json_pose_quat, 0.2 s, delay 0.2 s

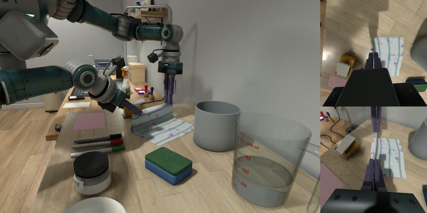R 278 236 73, 11 79 -60, 97 -23 -12, 2. L 315 381 78, -1 -3 -100, 97 -26 0, 2. Camera 617 -255 286, -44 84 -31, 88 47 2
{"right": {"position": [0.278, 0.236, 0.073], "rotation": [0.318, -0.719, -0.533, -0.313], "gripper": 0.002}, "left": {"position": [0.315, 0.381, 0.078], "rotation": [0.009, 0.793, 0.609, -0.012], "gripper": 0.002}}

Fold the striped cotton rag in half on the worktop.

{"right": {"position": [0.346, 0.221, 0.054], "rotation": [0.327, -0.764, -0.446, -0.333], "gripper": 0.000}, "left": {"position": [0.380, 0.367, 0.057], "rotation": [0.001, 0.792, 0.611, 0.000], "gripper": 0.000}}
